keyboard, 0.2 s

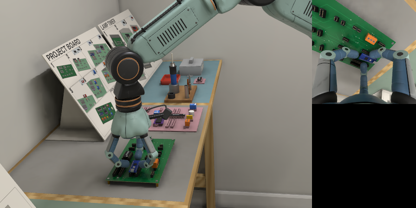R -86 473 844, 1 100 2, -20 2 -98, 30, tips 0 -23 133, 20 11 132, -20 11 132. Camera 1354, -3 36 93, 100 8 0

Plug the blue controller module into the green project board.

> r10
